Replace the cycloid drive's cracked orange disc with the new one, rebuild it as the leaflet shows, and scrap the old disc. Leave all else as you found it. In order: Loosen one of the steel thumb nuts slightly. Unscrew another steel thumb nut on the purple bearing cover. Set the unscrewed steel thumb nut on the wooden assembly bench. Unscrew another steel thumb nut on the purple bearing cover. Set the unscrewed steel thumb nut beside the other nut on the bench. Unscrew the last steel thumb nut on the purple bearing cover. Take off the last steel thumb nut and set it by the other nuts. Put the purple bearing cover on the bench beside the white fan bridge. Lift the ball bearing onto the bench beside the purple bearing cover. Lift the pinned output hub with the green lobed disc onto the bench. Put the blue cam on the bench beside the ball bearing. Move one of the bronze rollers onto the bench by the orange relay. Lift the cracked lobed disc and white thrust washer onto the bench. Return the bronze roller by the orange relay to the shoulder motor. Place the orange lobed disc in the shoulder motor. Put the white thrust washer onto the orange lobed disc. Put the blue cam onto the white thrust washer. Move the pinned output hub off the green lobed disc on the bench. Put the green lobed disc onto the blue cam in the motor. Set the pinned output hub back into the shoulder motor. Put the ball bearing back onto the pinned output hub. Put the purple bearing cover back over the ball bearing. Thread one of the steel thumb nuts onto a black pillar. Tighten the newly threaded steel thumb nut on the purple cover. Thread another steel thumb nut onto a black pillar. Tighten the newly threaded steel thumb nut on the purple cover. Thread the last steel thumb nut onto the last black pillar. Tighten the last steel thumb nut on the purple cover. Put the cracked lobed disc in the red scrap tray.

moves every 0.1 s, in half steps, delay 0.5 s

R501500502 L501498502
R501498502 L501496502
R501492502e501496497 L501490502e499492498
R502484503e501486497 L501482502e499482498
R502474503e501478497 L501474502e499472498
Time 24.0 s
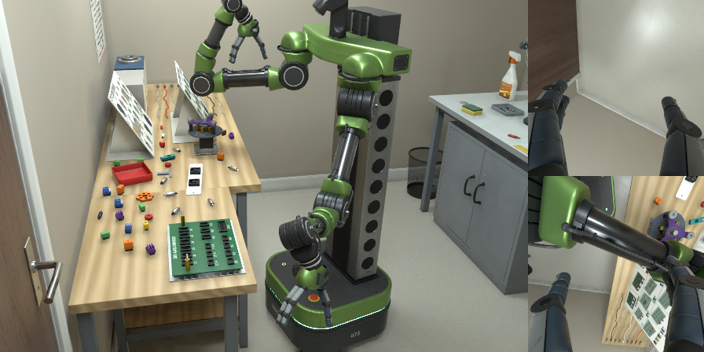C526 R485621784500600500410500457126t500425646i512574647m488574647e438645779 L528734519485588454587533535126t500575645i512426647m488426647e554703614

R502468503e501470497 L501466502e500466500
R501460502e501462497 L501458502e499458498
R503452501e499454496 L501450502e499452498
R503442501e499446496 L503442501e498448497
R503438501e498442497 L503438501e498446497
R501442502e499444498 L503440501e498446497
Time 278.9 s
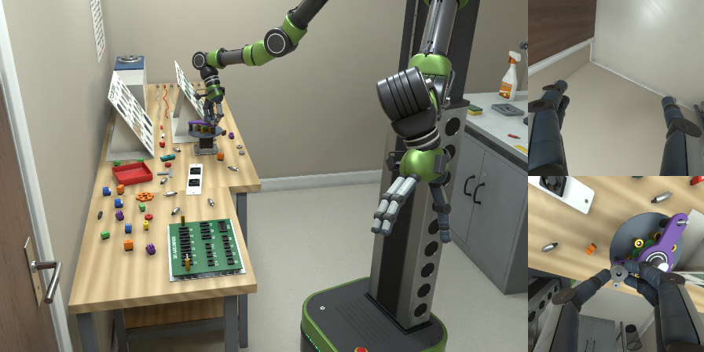C526 R451676745496600505436494577016t500485645i512520646m488517646e516592721 L564618443485588455588533535126t500575645i512426647m488426647e590587538

R497498502501444502500
R497498502501444502500
R497498502501444502500
R497498502501446502500
R497498502503446501500
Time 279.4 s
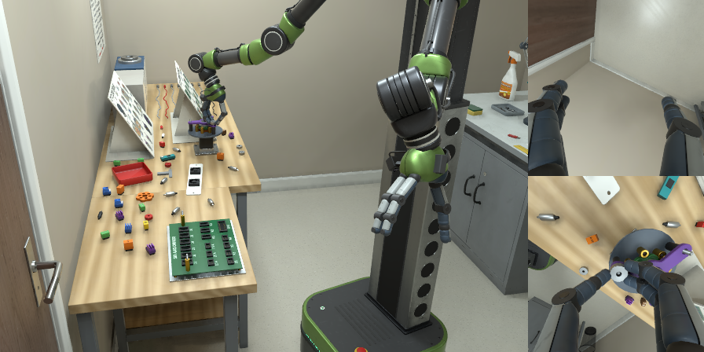C526 R451676746494600503410494544016t500485645i512519646m488517646e513590720 L564618443485588455588533535126t500575645i512426647m488426647e590587538

R497498502503444501500
R497498502501444502500
R497500502501444502500
R497500499501444502500
R497500499501444502500
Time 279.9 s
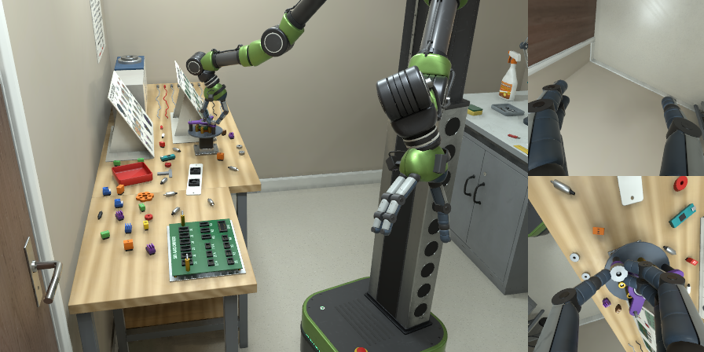C526 R451676746493600499400493503016t500485645i512519646m488517646e513591718 L564617443485588454588533535126t500575645i512426647m488426647e590587538

R497500499501444502500
R497500499501444502500
R496500498501444502500
R496500498501444502500
R496500498501444502500
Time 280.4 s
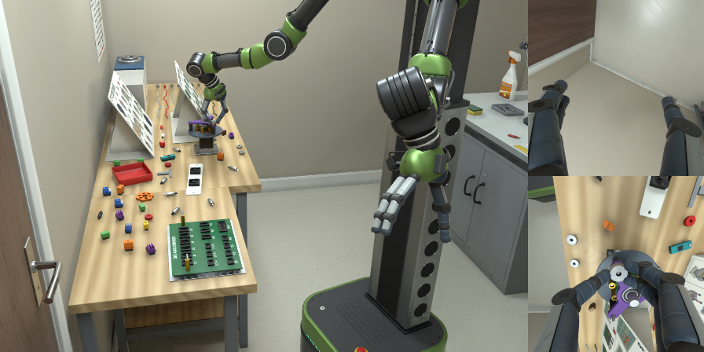C526 R450676747494600497408493461016t500485645i512519646m488517646e515593715 L564617443485588454588533535126t500575645i512426647m488426647e591587538

R496500498501444502500
R496500498501444502500
R498500497501444502500
R498500497501444502500
R498500497499446503500
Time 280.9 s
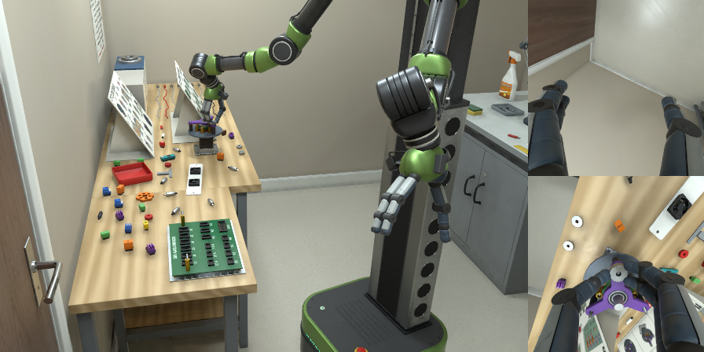C526 R450676747496600494433493426016t500485645i512519646m488517646e520597712 L564617443485588455588533535126t500575645i512426647m488426647e591587538

R498500497499446503500
R498500497499444503500
R498500497501444502500
R498500497501444502500
R498500497499444503500
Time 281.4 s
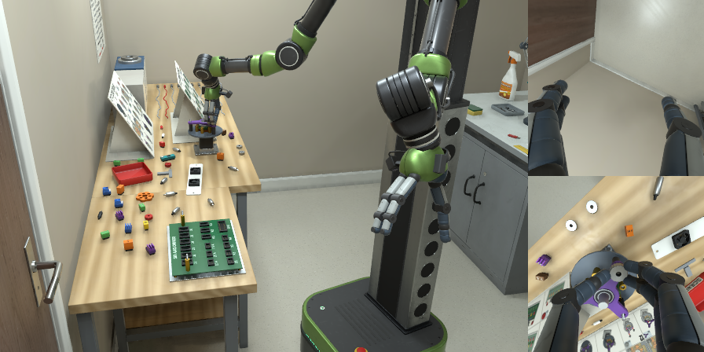C526 R450676747499600494470493405016t500485645i512519646m488517646e525600709 L564617443485588454588533535126t500575645i512426647m488426647e591587538

R498500497499444503500i500493498
R501500497499444503500
R501500497499446503500
R501500497498446501500
R501500497498446501500
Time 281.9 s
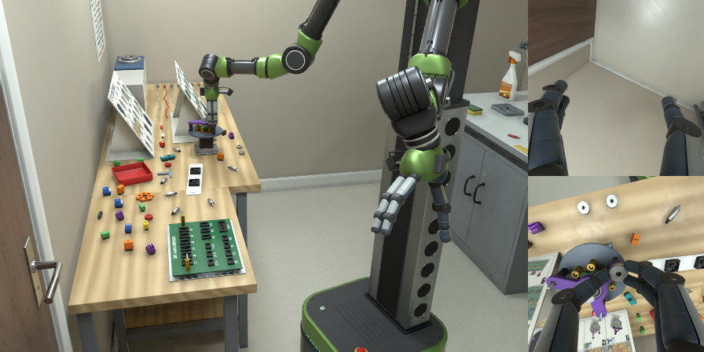C526 R449676747502600493512493401016t500485645i512519646m488517646e531603708 L564617443485588454588533535126t500575645i512426647m488426647e591587538

R501500497500448500500
R501500497501452502500
R501500497499462503500
R501500497499472503500
hold
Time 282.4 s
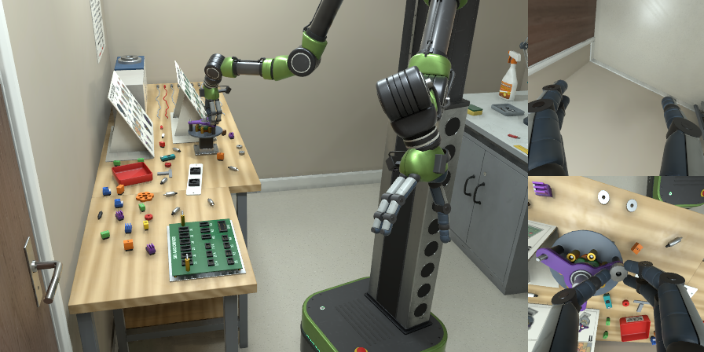C526 R449676747504600494552493415016t500485645i512519646m488517646e536605707 L564617443485588455588533535126t500575645i512426647m488426647e591587538

hold
R502500499498498501500
hold
hold
hold
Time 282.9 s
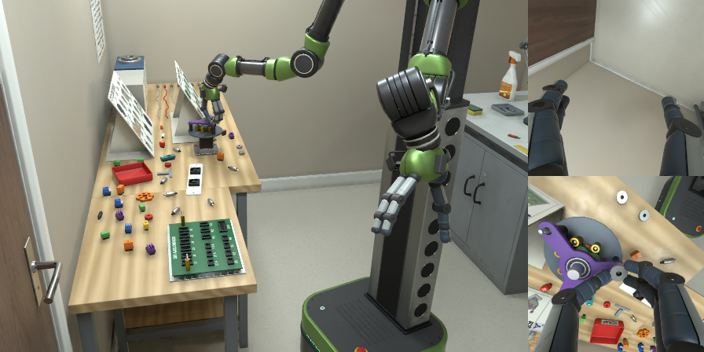C526 R449676746505600496575493435016t500485645i512519646m488517646e539606707 L564617443485588455588533535126t500575645i512426647m488426647e591587538

Rt500510496i500494498m500492497
Rt500503499i500498500m500497499
Rt500499500i500501500m500501500
Rt500498500i500502500m500502500
Rt500497500i500504500m500503500
Rt500496500i500504500m500505500
Rt500491500i500506500m500506500
Rt500490500i500502500
Rt500491500
